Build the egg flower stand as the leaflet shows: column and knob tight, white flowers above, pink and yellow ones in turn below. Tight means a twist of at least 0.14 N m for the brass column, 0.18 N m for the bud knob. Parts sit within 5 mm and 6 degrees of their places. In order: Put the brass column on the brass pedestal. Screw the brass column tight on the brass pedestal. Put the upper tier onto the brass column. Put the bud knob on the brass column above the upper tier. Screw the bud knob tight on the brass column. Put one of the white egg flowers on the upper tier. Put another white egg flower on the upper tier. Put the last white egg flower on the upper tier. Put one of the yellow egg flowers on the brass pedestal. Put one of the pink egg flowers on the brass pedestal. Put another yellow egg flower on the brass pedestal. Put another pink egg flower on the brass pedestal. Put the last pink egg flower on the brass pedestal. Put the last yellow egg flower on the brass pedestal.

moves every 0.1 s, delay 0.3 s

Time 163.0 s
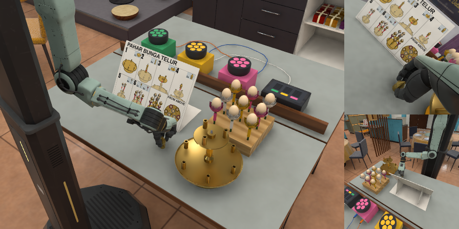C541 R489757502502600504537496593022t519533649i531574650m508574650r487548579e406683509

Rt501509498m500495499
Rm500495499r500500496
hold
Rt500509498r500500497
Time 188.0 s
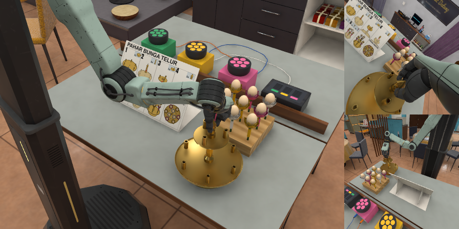C541 R534703468502600504540496591022t520533649i531576650m508574650r487548580e455670480

R499500500500509500500r500500497
R500500499500516500500t501507499r500500497
R500499500500523500500r500500497
R499499500500527500500r500500497
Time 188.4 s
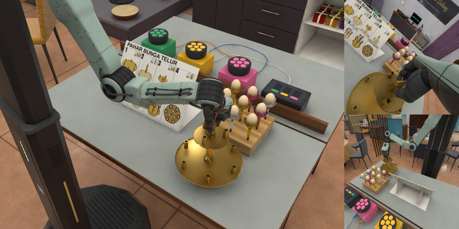C541 R534703468502600504544496590020t519534648i530575650m508573650r487548576e455670481

R499500501499528499500r500501497
R500500501499528499500
R499500501500528500500r500501497
R499500501500528500500
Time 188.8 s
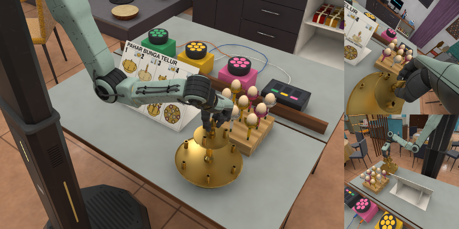C541 R534703468503600503572496569020t519535649i531575650m508573650r487549572e448674485

R499500501500528500500
R499500500499528500500r500502498
R500501501499528500500
R500501501500527499500
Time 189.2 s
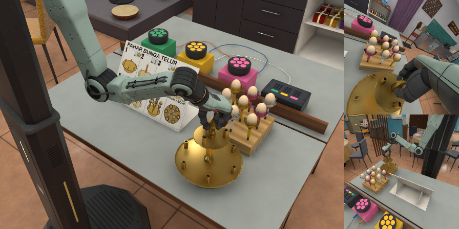C541 R534703468503600502595496532020t519534649i531575650m508573650r487550569e438678491

R500500501500527499500
R500500501499528500500
R500500501499528501500
R500500501499528500500
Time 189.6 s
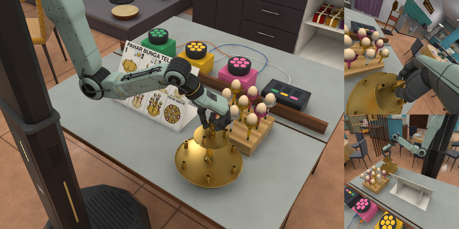C541 R534703468504600500599496491020t519534649i530575650m508573650r487552567e432681497

R501500501500528500500
R501500501500528500500
R501500501499528501500
R501500501499528501500
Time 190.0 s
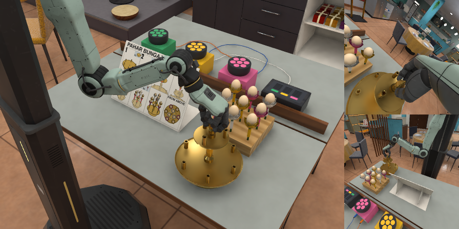C541 R534703469504600498586496450020t519534649i530575650m508573650r487552567e430681501

R501501501500528501500
R501500501500528501500
R501500501500528501500
R501500501500528501500t503508498m500497499
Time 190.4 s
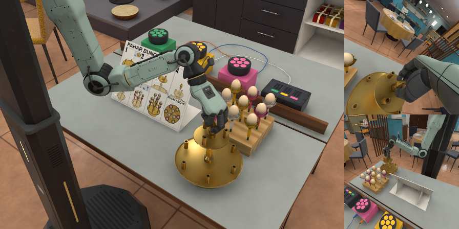C541 R534703469503600497558496419020t518534649i530574650m508573650r487552567e434681503

R501500501500528501500
R501500501500525501500
R501500500500520501500
R501500500500512501500
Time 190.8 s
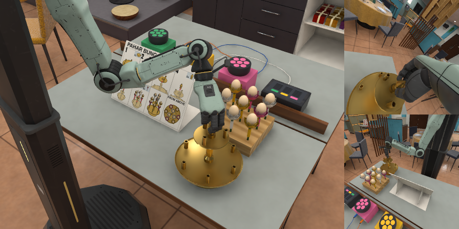C541 R535703469501600496519496402020t519534649i530574650m508573650r487552567e443678504

R501500500500505501500
hold
hold
Rt502504499i500498499m500499499
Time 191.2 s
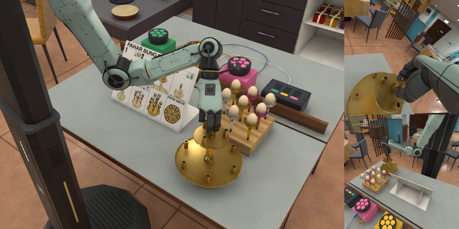C541 R535703469500600496494496400020t519534649i530574650m508573650r487552567e451675504

Rt499500500i500499500m500499500
Rt500499500i500501500m500501500
Rm500501500
Rt501499500i500502500m500502500
Ri500502500
Rt501495500i500506500m500506500r500500501
Rt501493500i500509500m500511500r500498506
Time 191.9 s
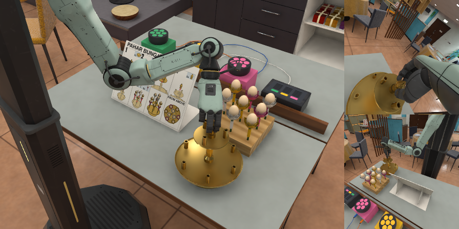C541 R535703469500600496493496400023t518532649i531575650m508574650r487552567e452675504

Rt501491500i500511500m500513500r500497508
Rt500495500r500497508
Rt500498500r500499506
Rr500500504
Rm501500500r500500503
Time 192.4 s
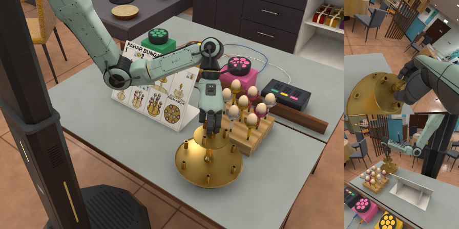C541 R535703469499600496493496400040t519525649i531584650m508584650r487550572e452675504

hold
R500500500500495500500
R500500500500487500500
R500500500500477500500
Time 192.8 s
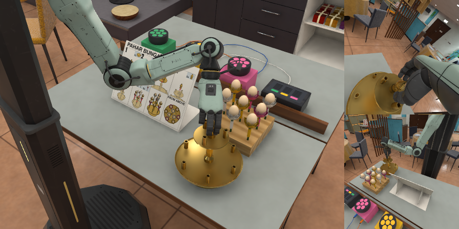C541 R535703469499600496493496400046t519523649i531588650m508589650r487549579e452675504

R500499501500467499500
R499499500500462499500
R499500500500461499500
R500500500500462499500
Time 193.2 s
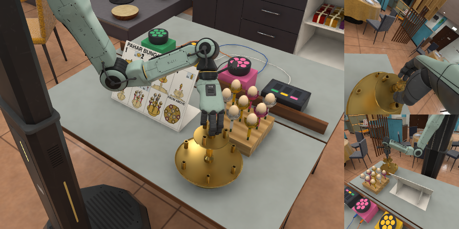C541 R535703469500600496513496401046t519523649i531588650m509588650r487548579e447677504

R500500500500463499500
R500500500500464499500
R500500499500465500500
R500500499501466499500
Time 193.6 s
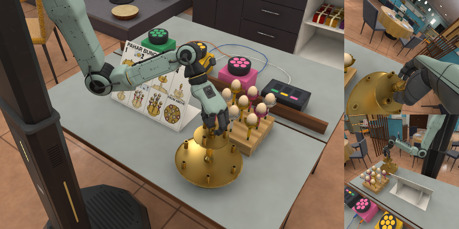C541 R535703469502600497565496424046t519523649i531588650m509588650r487548579e434681503

R500500500501466499500
R500500500500466500500
R500499499500466500500
R500500499501465500500
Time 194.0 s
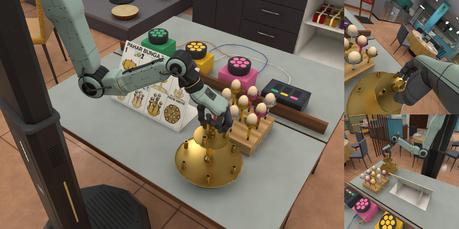C541 R534703469503600498595496468046t519523649i531588650m509588650r487548579e430681500

R500500499501463500500
R500499499501461500500
R500499499501460500500
R500500500501460501500
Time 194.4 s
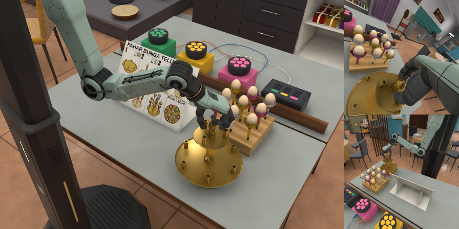C541 R534703468504600500598496520046t519523649i531588650m509588650r487548579e435680495

R500500500501462501500
R501499500501469501500
R500499500500478501500
R500499500500488501500
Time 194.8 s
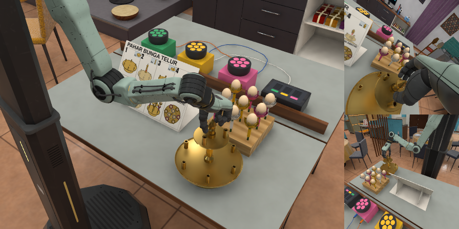C541 R534703468504600502569496572046t519523649i531588650m509588650r487548579e446675485

hold
hold
hold
Rt500503500i500499500m500498500
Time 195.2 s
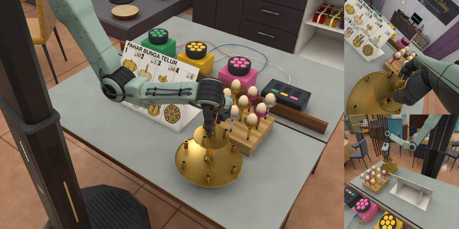C541 R534703467502600503540496591046t519523649i531588650m509588650r487548579e455670481

Rt500506500i500496500m500495500
Rm500495500
Rt500505500i500496500m500495500
Rt500504500i500496500m500495500
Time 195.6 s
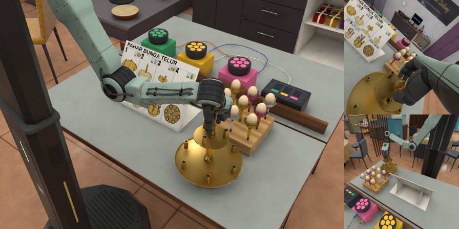C541 R534703467502600504540496591044t519524649i531588650m509588650r487548579e455670480

Rt500504500i500496500m500495500
Rt500504500i500496500m500495500
Rt500505500i500496500m500495500
Rt500505500i500496500m500495500
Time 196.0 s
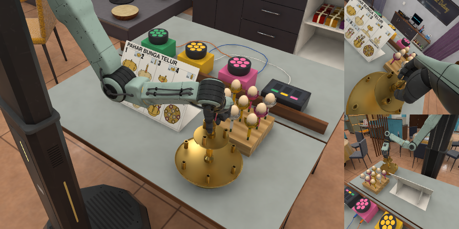C541 R534702467502600504540496591032t519531649i531582650m509581650r487548579e455669480

Rt500501500i500496500m500495500
Rt500499500i500496500m500498500
Ri500498500m500500499
Rt500506499m499498499
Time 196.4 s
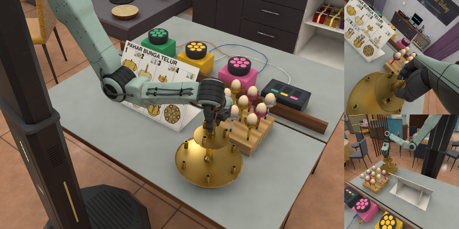C541 R534702467502600504540496591023t519535649i531578650m509575650r487548579e455669480

Rt501511497i500499499m499496498r500500497
R499500500500501500500t501509498m500497499r500500496
R499500501500507500500m500497499
R499500501500513500500t501506499r500500497
R499500501500520500500i499497500r500500497
R499500501500526500500t501507499m500496499r500500497
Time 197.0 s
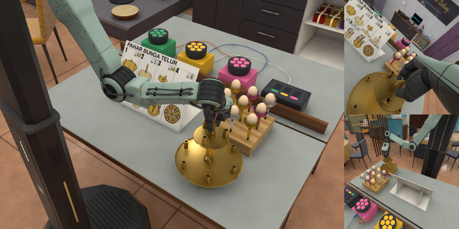C541 R534703467502600504541496591020t519536649i531577650m508574650r487548577e455670480

R500500500500528500500t501509498r500501497
R500500500500528500500t502509498r500501497
R500500501500529499500i500497499r500501497
R500500501499529499500r500501497
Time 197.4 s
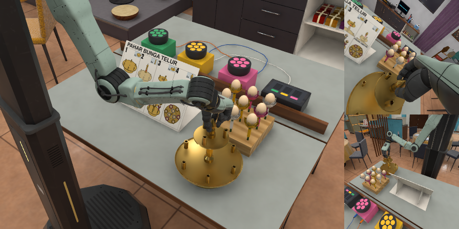C541 R534703468502600503565496576021t519535649i531576650m508574650r487548573e448674484

R500500501499528500500
R500500501500528500500
R501500501500528500500i499497499r499502499
R501500501499528500500
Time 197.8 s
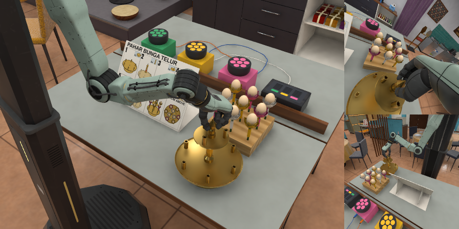C541 R534703468504600502591496542020t519535649i531576650m508574650r487550569e439678491

R501500501499529499500
R501500501499529499500
R500501501500528500500
R501501500500528500500
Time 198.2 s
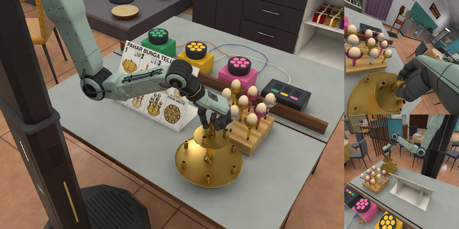C541 R534703468503600500600497500020t519535649i531576650m508574650r486552568e433680497

R501500501499528500500
R501500501499528500500
R501500501500528500500
R502500500500529500500
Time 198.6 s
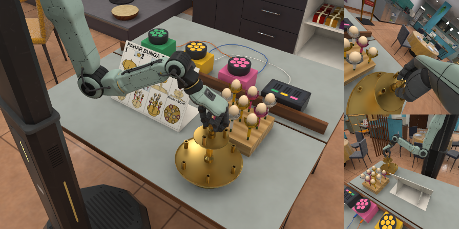C541 R534703468504600499591496459020t519535649i531576650m508573650r486552568e430681501

R502500500499529501500
R502499501499528501500
R503500501500528501500
R503500500500528500500
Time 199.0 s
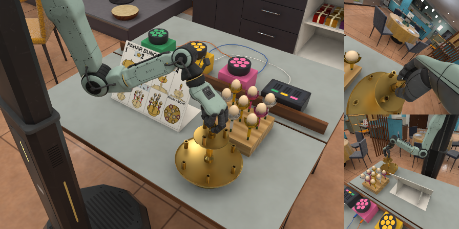C541 R534703469503600497565496424020t518535649i531576650m508573650r486552568e434681502

R502500500500528500500t504509498
R502500501500527501500
R502499500500522501500
R502499499500516501500
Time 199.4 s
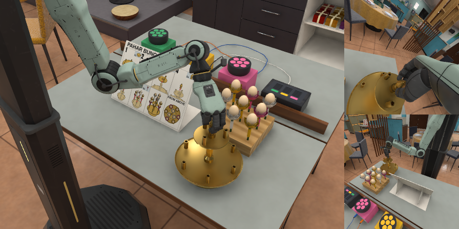C541 R535703469501600496528496404020t517535649i530575650m508574650r486552568e442678504

R502499500500508500500
hold
hold
Rt503507499i500498500m500497499
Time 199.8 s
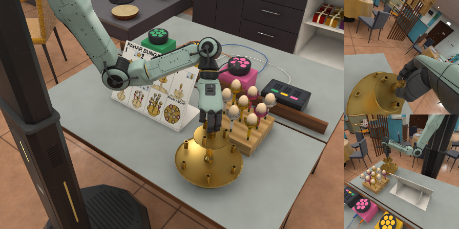C541 R535703469500600496496496400020t518535649i530575650m508574650r486552568e451675504

R502500499t501502500i500499500m500499500
Rt500499500i500501500m500501500
hold
Ri500502500m500501500
Rt500499500i500502500m500501500
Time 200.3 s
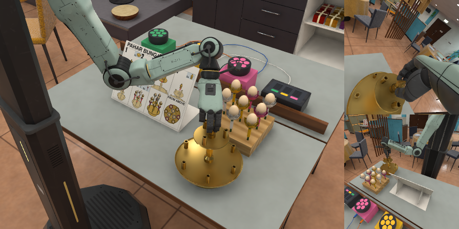C541 R535703469500600496494496400021t518534649i531575650m508574650r486552568e452675504

Rt500497500i500504500m500504500
Rt501494499i500507500m500510499r500498504
Rt501491499i500510500m500512499r500499506
Rt501493500i500509500m500510500r500499506
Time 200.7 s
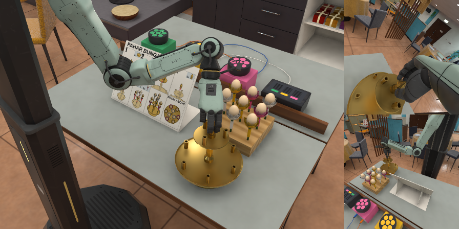C541 R536703469500600496494496400025t518532649i531578650m508576650r486552568e452675504

Ri500505500m500505500r501499506
Rm500501500r501499505
R500500500500498500500r501498505
R500500501500491500500r500499503
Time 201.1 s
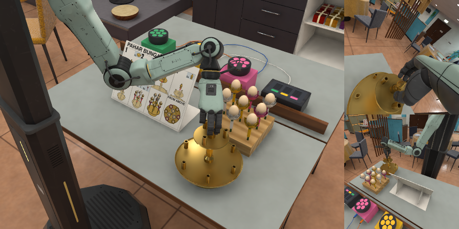C541 R536703469500600496494496400045t519524649i531588650m508588650r486551574e452675504

R499500501500482500500
R499500500500471500500
R499500500500463500500
R499500500500461500500
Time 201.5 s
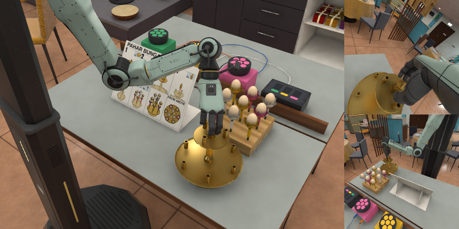C541 R536703469500600496504496400046t519523649i531589650m508589650r487548579e450675504

R499500500500461499500
R500500500500462499500
R500500500500464499500
R500500499500465499500
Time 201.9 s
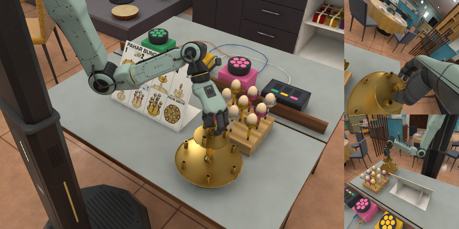C541 R535703469501600497555497416046t519523649i531589650m508589650r487549579e439679503

R499500499501466499500
R499499499501466499500
R500500500500466499500
R501500500500466500500
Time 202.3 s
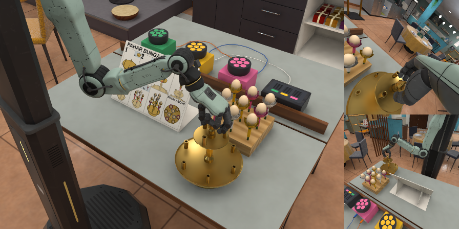C541 R534703469503600497590496458046t519523649i531589650m508589650r487549579e431681501

R500500500501466500500
R500500499501464500500
R500500499501462500500
R500500499501460501500
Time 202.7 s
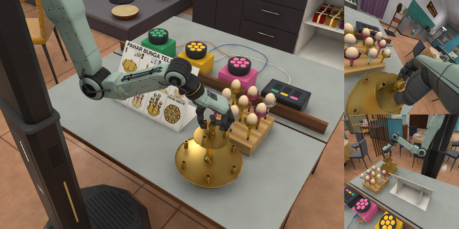C541 R534703469504600499600496508046t519523649i531589650m508589650r487549579e432681497

R500500499501459501500
R501499499501460501500
R500499500501466501500
R500499500500474501500
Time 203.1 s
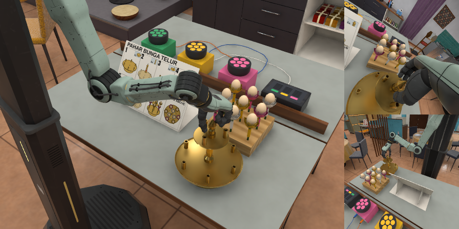C541 R534703468504600502578496562046t519523649i531589650m508589650r487549579e442677489

R499499500500484501500
hold
hold
Rt500502500
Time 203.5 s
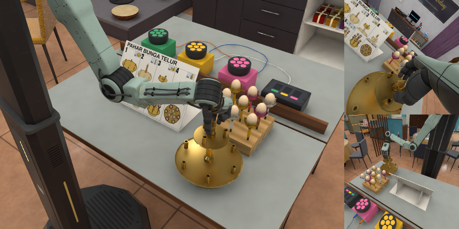C541 R534703467502600503542496591046t519523649i531589650m508589650r487549579e454671481

Rt500505500i500497500m500496500
Rt500506500i500496500m500495500
Rt500505500i500496500
Rt500505500i500496500m500495500
R500500500t500505500i500496500m500495500
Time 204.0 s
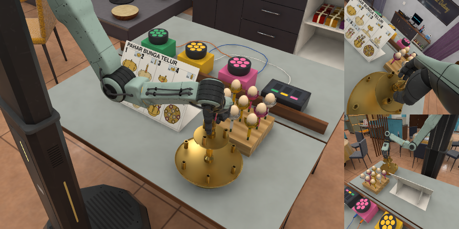C541 R534703467502600503540496591044t519525649i531588650m508588650r487549579e455670481

Rt500505500i500496500m500495500
Rt500505500i500496500m500495500
Rt500505500i500496500m500495500
Rt500501500i500496500m500495500
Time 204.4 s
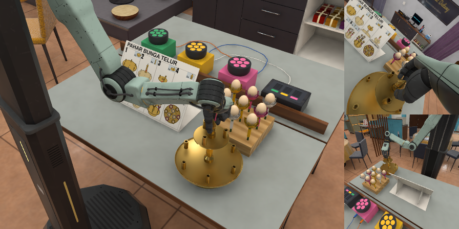C541 R534703467501600503540496591031t519531649i531583650m508581650r487549579e455670480

Rt500499499i500496500m500495500
Ri500496500m500501500
Ri500498500m500501500
R500500500500504500500t501506499m500498499
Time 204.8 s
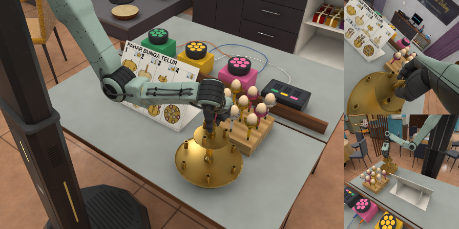C541 R534703467501600503540496591023t519535649i531578650m508576650r487549579e455670480

R500500500500510500500t501509499m500496499r500500497
R500500500500518500500t501506499i500500499m500497499
R499500501500524499500i500499499r500500496
R500500501500527499500t501505499r500500497
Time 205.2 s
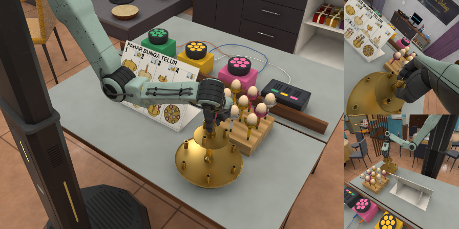C541 R534703468502600503542496590023t519534648i531576650m508576650r487549579e455670481

R500500501500528500500t501506499i499498500m500498499r500500497
R500500501500529500500t502507499i499497500m500497499r500500497
R500500501500529500500t502508498r500501497
R500500501500528500500r500501497
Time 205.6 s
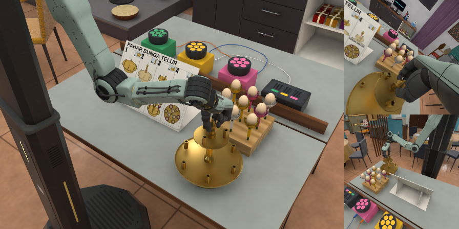C541 R534703468503600503570496572021t519535648i531576649m508574650r487549575e447674485

R500501501499528499500i500497499r500501497
R500501501499528499500r500501497
R500500501499528500500
R500500501500528500500
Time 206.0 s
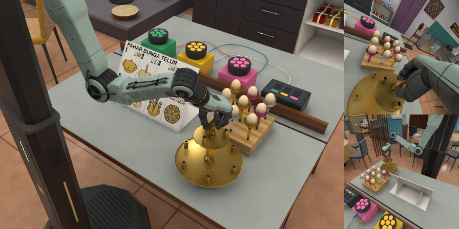C541 R534703468503600502593496536020t518535648i531576650m508574650r487549571e438678491

R500500501500528500500r500501499
R500500502499529500500
R501500502499529500500
R501500502499528500500
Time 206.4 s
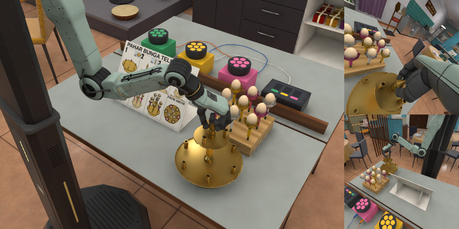C541 R534703468504600500600496494020t518535648i531576650m508574649r487550569e432681497

R501500501500528500500t504508499i499497499
R502500501500528500500
R502500501499528500500
R502500501499528500500
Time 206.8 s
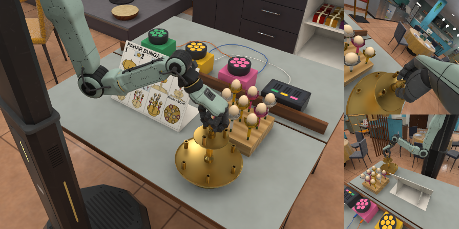C541 R534703469503600498588496453020t518535648i531576650m508574650r487551568e430681501

R502501501500529501500
R502501501500528501500
R503501501500528501500
R503500501500528500500
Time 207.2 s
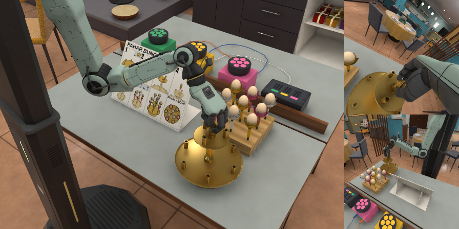C541 R534703469503600497561496421020t518535649i531576650m508574650r487551568e434681503

R502500500499528500500
R502500500499524501500
R502500500500518501500
R502500500500511501500
